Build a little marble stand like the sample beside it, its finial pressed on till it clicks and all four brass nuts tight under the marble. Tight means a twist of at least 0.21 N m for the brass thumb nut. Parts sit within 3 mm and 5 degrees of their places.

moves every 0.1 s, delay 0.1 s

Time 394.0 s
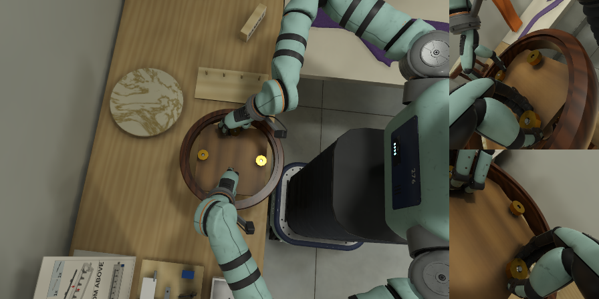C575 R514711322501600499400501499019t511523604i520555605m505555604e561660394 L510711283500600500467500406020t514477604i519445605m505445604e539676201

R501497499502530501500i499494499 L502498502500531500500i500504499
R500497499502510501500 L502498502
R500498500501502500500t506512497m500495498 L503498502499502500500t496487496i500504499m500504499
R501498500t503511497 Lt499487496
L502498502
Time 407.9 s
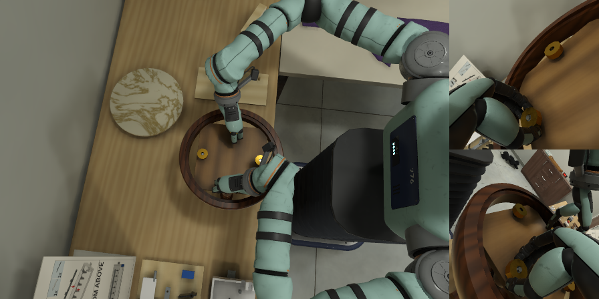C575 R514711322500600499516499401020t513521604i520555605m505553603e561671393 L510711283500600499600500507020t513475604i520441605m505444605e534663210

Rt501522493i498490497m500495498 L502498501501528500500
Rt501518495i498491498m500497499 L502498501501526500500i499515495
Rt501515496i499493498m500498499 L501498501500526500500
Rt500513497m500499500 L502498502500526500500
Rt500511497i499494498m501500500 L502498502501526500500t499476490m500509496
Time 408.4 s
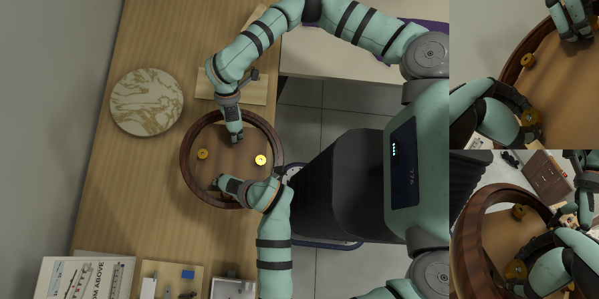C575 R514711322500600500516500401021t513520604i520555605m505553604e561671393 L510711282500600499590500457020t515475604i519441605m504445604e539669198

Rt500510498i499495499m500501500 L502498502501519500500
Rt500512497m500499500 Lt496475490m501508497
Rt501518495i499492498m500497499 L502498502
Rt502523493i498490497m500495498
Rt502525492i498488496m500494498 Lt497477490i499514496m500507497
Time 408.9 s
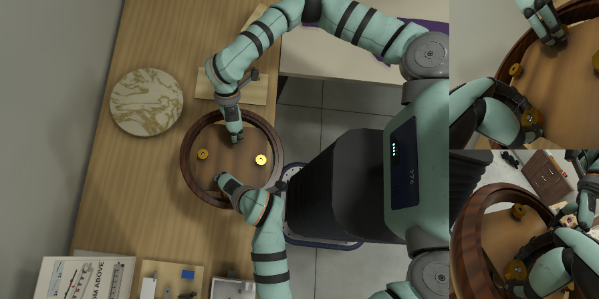C575 R514711322500600500516500401022t513520604i520555605m505554604e561671393 L510711282500600500576500435020t516476604i519442605m505446604e541671194

Rt502525492i498487496m499493498 Lt497488497i500507499m500504499
L502498502500499500500t500501500i500499500m499500500
Rt501522493i498488497m500495498 L502498502500492500500m500499500
Rt501519495i498491498m500497499 L502499502500482500500t500501500i500498500m500498500
Rt501514496i498493498m500499499 L502499501500472500500t500501500i500498500m501498500
Rt501511498i498494498m501500500 L502499500500465500500t501502500i500496500m500497500
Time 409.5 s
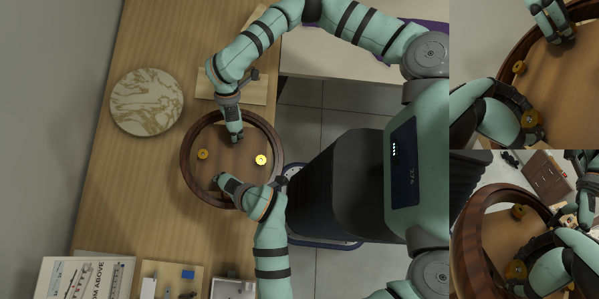C575 R514711322500600499516499401021t513520604i521555606m505553604e561671393 L510711283500600500585500447024t516479604i519440605m504444605e540670197

Rt500508498i499495498 L502499500500461500500t499506500i500496500m501494500
Rt500506499i499496499m500501501 L501498500500460500500t498505500i500498500m501494500
Rt500506499i500497499m500499500 L501498499499471501500t497504500
Rt501507499i499497500m500498500 L501498499499487501500t498501500m500498500
Rt501509498i499495499m500496499
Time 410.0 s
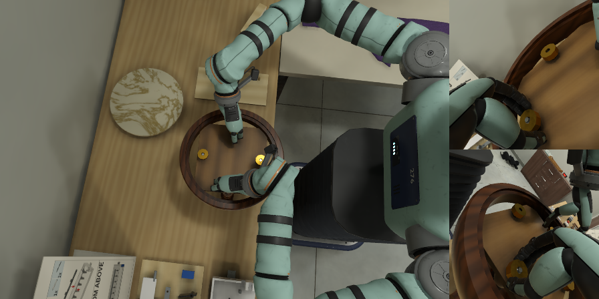C575 R514711322500600499516499401018t513523604i520553605m505555605e561671393 L510711283500600500600500509035t514484605i519436605m505437605e534663210

Rt501508498 Lt499500500
Rt500506499i500496499m500498499
Rt500505499i500497499m500499499
Rt500504500i500498500 Lt500496500i501503500m500502500
Rm500499500 Lt500491500i501508500m500508500
Rt500504499m500500501 Lt500498499i500502500m500502500
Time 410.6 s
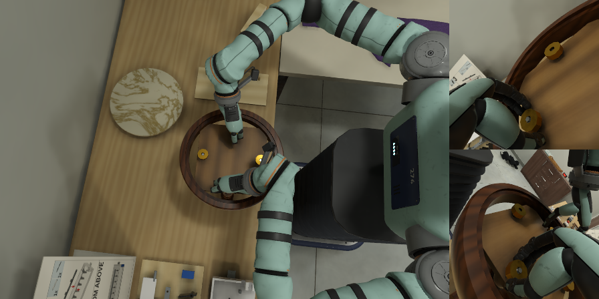C575 R514711322500600499516499401022t513520605i521554606m505555605e561671393 L510711283500600500599500512035t513484605i520437605m505437605e534662211

Lt500491498i499504499m500504499
Lt501481495i499508498m500508498
Rt500504499m500500499 Lt503472489i498514496m500513495
L501498500500502500500t503474490
Ri499498499 L500498500500508500500t503474490i498515496m500512496
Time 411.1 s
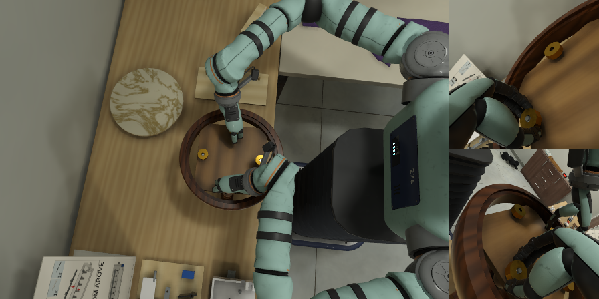C575 R514711322500600499516499401023t512519605i521554606m505556606e561671393 L511711283500600500599500512021t513476604i520442605m505443604e534662211

Rt501507499i499497499m500498500 L500498499500514500500
Rt501512498i499495498m500496499 L501499499500518500500
Rt502516496i498493498m500494498 L501499500500519500500t501474489
Rt502519496i498492498m500494498 L501499501501520500500
Rt501515496i498493498m500496498 L501499501501518500500
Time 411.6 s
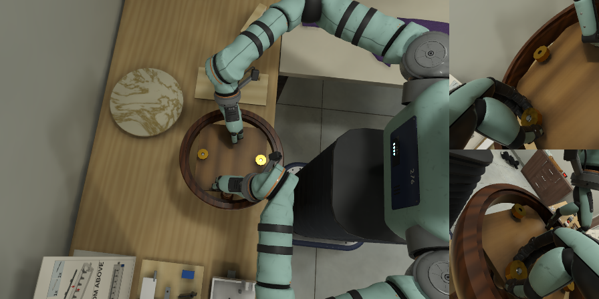C575 R514711322500600499516499401022t513520605i521554605m505554605e561671393 L510711283500600499599500486020t517476604i519441605m505445604e536667205

Rt501514497i499494498m500497499 L501499501500511500500
Rt501511498i499495499m500498500 Lt495475489m500509496
Rt501509498i499496499m500499500
Rt501507499i499497499
Rt500506499m500500499 Lt496482494i499511497m501506498
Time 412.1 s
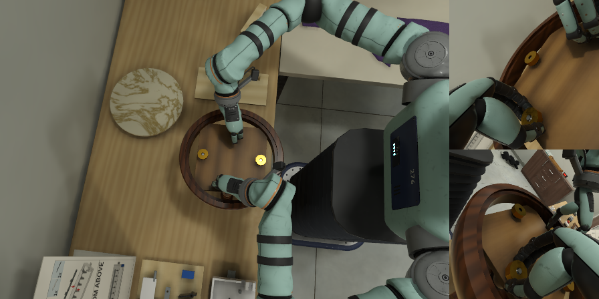C575 R514711322500600499516499401022t513519605i520554606m505555605e561671393 L510711283500600499595500469019t519475604i519442605m504446604e538669201

Rt500505499i500497499 L502499502500498500500t498495499i500503500m501502500
Ri500498500 L502499502500495500500t500501500i500499500m500499500
R501499500t500508498i499497499m500499500 L502499501500486500500t500501500i500499500m500499500
Rt501513498i499495499m500497500 L502499501501477499500t500501500i500498500m500498500
Rt501515496i499494498m500496499 L501499501500468499500t500502500i500498500m500498500
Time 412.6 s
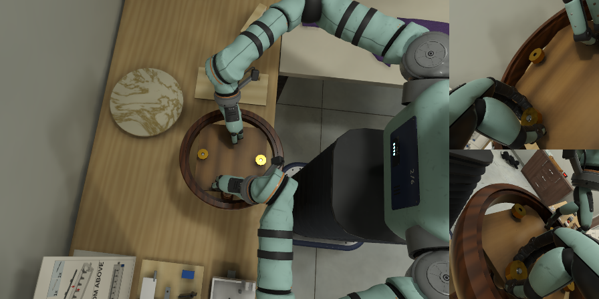C575 R514711322500600499516499401023t512519605i520554605m505555605e561671393 L510711283500600500599500490024t519478604i519440605m504443605e536667205

Rt502518496i499492498m500494498 L501499501500466500500t499506500i500495500m501495500
Rt501515496 L501498500500479501500t496507500i500496500m501494500
Rt500507498i499497499m500498499 L501498499499493501500t495505500i500498500
Rt500504499i499497499m500499500 Li500501500
Rt500503499i499498499 Lt497501500
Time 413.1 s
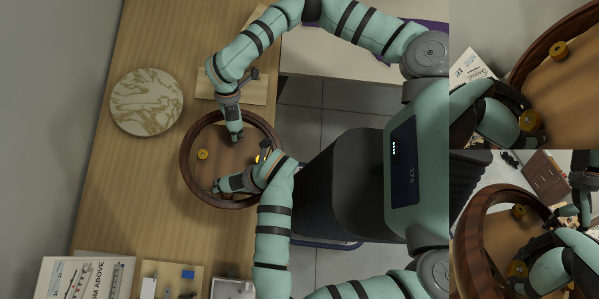C575 R514711322500600499516499401017t513524604i521552605m505553604e561671393 L510711283500600500598500522035t515484604i519436605m505437605e533661213

Rt500503500i499498500m500500501
Rt500503500i499499500m500501500 Lt499500500
Rt500503500 Lt499494500i501506500m501505500
Lt499489500i501511500m501511500
Rt500503499 Lt500496500i500502500m500501500
Rm500499500 Lt501487497i499506498m500505498
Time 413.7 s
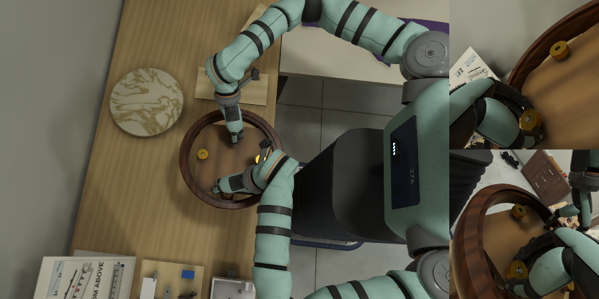C575 R514711322500600499516499401022t513520605i520554606m505556605e561671393 L510711283500600500598500522024t513479604i521442606m506443605e533661214

Lt502478492i498511496m499508496
Rt501506499 Lt503473489i498514495m499512495
Rt501511498i499496499m500497499 L501498500500504500500t503475490m499511496
Rt502516496i499493498m500494498 L501498500500511500500t504475490i498516495m500512496
Rt502517496i499492498 L501498499500517500500
Rt501515496i499493498 L501498499501520500500t503475490
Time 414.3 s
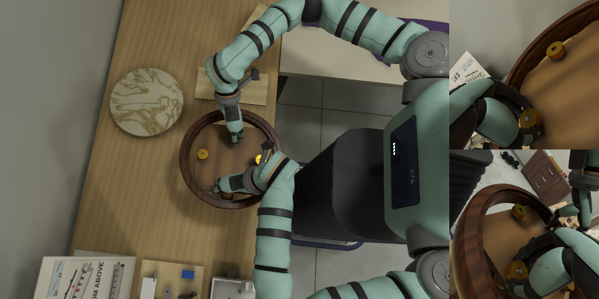C575 R514711322500600499516499401022t513520604i520554606m505555605e561671393 L510711283500600499599500514020t513476604i520442605m504443604e534662212

Rt501513497m500496499 L501498500501522500500
Rt501511498i498495499m500497499 L501498501500522500500
Rt501510498i499496499m500498499 L501498501500522500500t497474490m500509497
Rt501508499i499497499m500499500 L501498502500522500500
Rt500507499 L501498502500516500500
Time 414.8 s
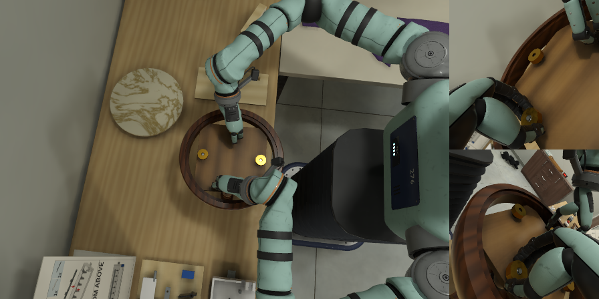C575 R514711322500600499516499401022t513520605i521554606m505555605e561671393 L510711282500600499597500474019t519476604i520442605m504446604e538669202

Rt500506499i499498499 L502499502501507500500t493475489
Rt500506499
Rm501500500 L502498502t491475489
Rt500505499 Lt493476490i498515495
R501499500500499500500t500502500i500499500m500499500 Lt495488496i499508498m501504498
R501499500500497500500t500499500i500499500m499500500 Lt501500500i501500500m500501500
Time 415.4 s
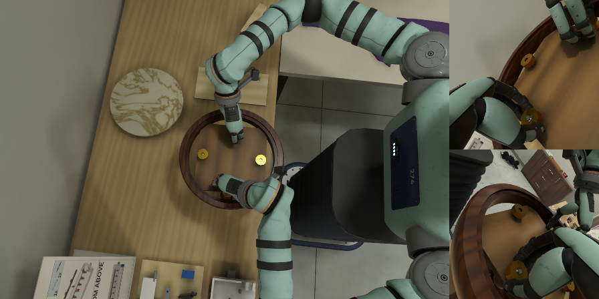C575 R514711322500600500516499401023t513519605i520554605m506555605e561671393 L510711283500600500592500461019t519475604i520442605m504446604e539670199

R501499500500494501500i500501500m499501500 Lt500501500i500499500m500499500
R501499500500490501500t500498500i500502500m500502500 Lt499501500i500498500m500498500
R501499500500487500500t500498500i500503500m500503500 L502499502500501500500t499502500i500498500m500497500
R501499500500486500500t500497500i500504500m500504500 Lt499503500i500497500m500496500
R501498500500490500500t500496500i500507500m500506500 Lt496507500i500496500m501494500
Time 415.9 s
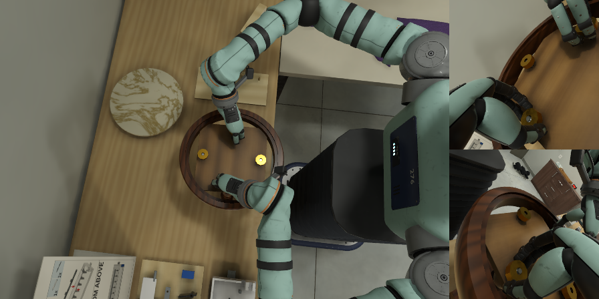C575 R514711322500600500531500405027t513516605i521556605m505557605e559671390 L510711283500600500592500461024t520478604i520440605m503443604e539670199

Rt500499500 Lt494506500i500498500m502494500
R502499500500499500500i499504500 Lm502496501
Lt496502500
hold
hold
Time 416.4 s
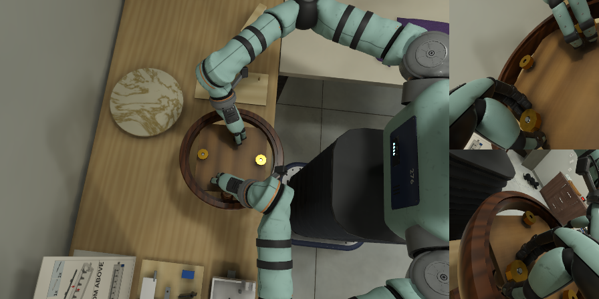C575 R514711322500600499540499408035t513515605i520563605m505563605e558671388 L510711283500600500592500460035t514484604i520437605m505437605e539670199

R501498501t499506500i500496500m500497500 L501498501t499497500i500503500m500503500
R501498503t499508500i500495500m500492500 L501498502t499495500i500505500m500505500
Ri500495500m500495500 Li500505500m500505500
Rt500507500i500495500m500495500 Lt500496500i500505500m500505500
Rt500501500i500495500m501500500 Lt500497500i500504500m500504500
Rt501507498i500497499m500496499 Lt500501500i500501500m500501500
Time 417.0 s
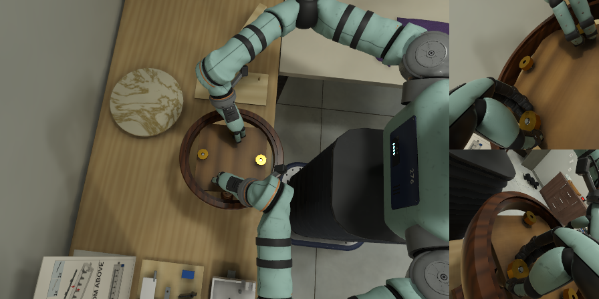C575 R514711322500600499540499408024t512521605i520558606m505558606e558671388 L510711284500600500592500460026t513480604i520442605m505442605e539670200

R501499500500505500500t502518494i499492498m500491497 L501499500t501491498i499504499m500505498
R501499500500510500500t502523492i499491497m499489496 Lt502480494i498509497m500510496
R501498500500511500500 Lt503472489i498513495m499514494
R501498500500511500500t501519493i499490497m500489496 Lt502476491
R501498500500510500500t502518494i498491498 Lt502475490i499513496m499514494
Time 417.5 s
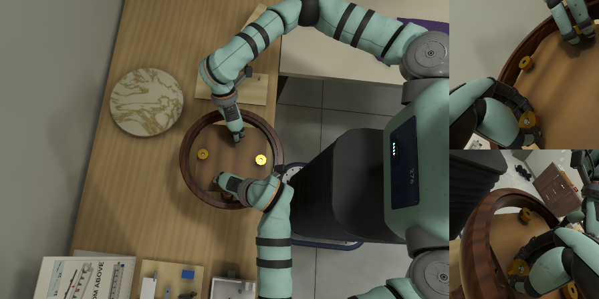C575 R514711323500600499529499404017t513526604i520554605m505556605e560671391 L510711284500600500592500460018t514476603i519446604m505445605e539670200

R501498499500509500500i498491497
Rm499488495 Lt500477491i498512497m500513495
Rt503522492i498490497m499486494 Lt500480493i498509497m500511496
Rt504525490i498489496m499485493 Lt499487496i499505498m501508497
Rt505528488i498487495m499483492 Lt498494498i500503499m501505498
R500499500 Lt497496499i500502500m501504499
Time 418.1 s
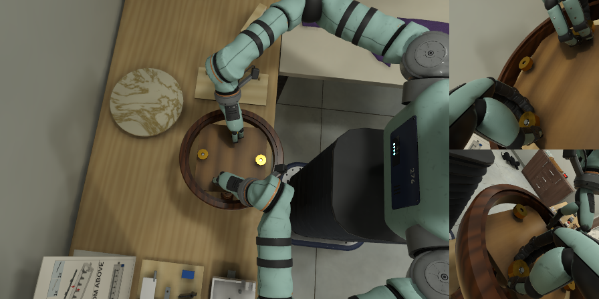C575 R514711322500600499517499401020t511524604i520555605m506557606e562671393 L510711284500600500592500460020t514477604i520445605m505444605e539670200

hold
Rt503515496i499494499m500491497 Lt498492498i499504499m500505498
Rt500499500i499500500m501500500 Lt498486496i499506498m500508497
Ri500501500m500501500 Lt499484496i499507498m500509497
Rt500498500i500501500m500501500 Lt499480494i498509497m500511496
Rt500496500i500503500m500503500 Lt502481493i498509497
Rt500495500i500504500m500504500 Lt501486496i499506499m499509497
Rt501495500i499504500 Lt500491497i499503499m499507498
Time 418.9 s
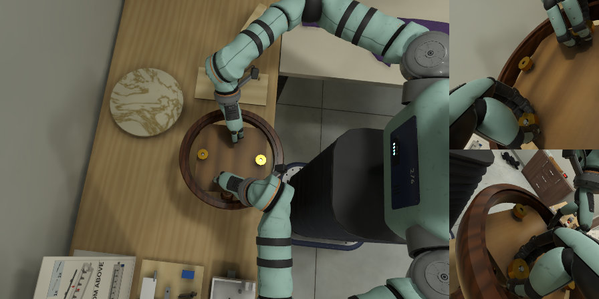C575 R514711323500600499517499401026t511521605i521558605m505560606e562671393 L511711284500600500592500460013t514473603i520449604m506445605e539670200

Rm500501499 Lt499494499i499500500m500505499
Lt499496499i499499500m501504498
Ri500501500 Lt498498500i499501500m501505499
Lt498499500i500501500m500503499
Lt498499500m500503500
Lt498499500i500500501m500503499
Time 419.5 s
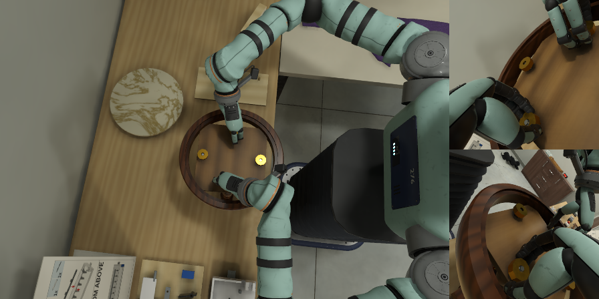C575 R514711323500600499517499401032t512517605i520561605m505562605e562671393 L510711284500600500592500460017t515475604i520448605m505445606e539670200

Lt498499500
hold
Lm500503499
Lt498498499
R501498499 Li500501499
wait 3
Rt501503500i500497500m500498500 Lt498493499i499502500m501505499
Rt501506500i500495500m500496500 Lt499491498i499503499m500506498
Ri500495500m500496500
Rt500504500i500496500m500498500 Lt498494499m500506499
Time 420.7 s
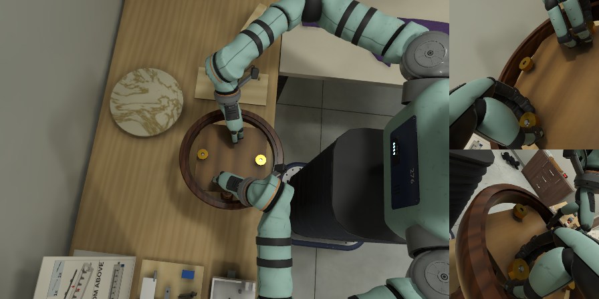C575 R514711323500600499517499401027t513520605i520559605m505560605e562671393 L510711284500600500592500460020t515477604i521447605m505443606e539670200

Rt500505498i499497499m500498499 Lt498495499i499502500m500505499
Rt501514496i499493498m500493498
Rt502522492i498489497m499489496 Lt498496499
R501498499t502522492i498488497m499488496 Lt498497499m501504499
R501498499500501500500t502523491i498486496m499487495 L501500499500501500500i499501499
R503498499500504500500t502524491m500487495 L499500499500504500500t498497500
R506498498500507501500m500487495 L496500499500507500500t498497500
R509498498500510500500 L494499500500510500500t498495499i500501500m500504499
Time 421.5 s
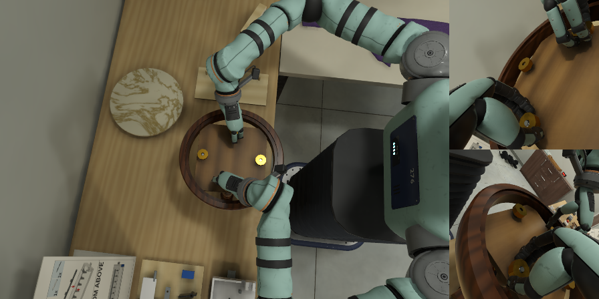C575 R515711322500600499513499401020t512524604i520556605m505558605e563671395 L510711284500600500590500456021t515479605i520447605m505444606e539670199

R510498498500513500500 L492499501500512500500t498493498i500502500
R510498497500514500500t504521493i499490497m500489496 L490499502500514500500
R511498497500515500500t504519493i499491497 L490499503500515500500t497494499i500501500
R511498496500515500500t504517494i499492497m500490497 L491499503500516500500t497495499
R511498495500515500500t504516495i499493498m500491497 L491499504500516501500
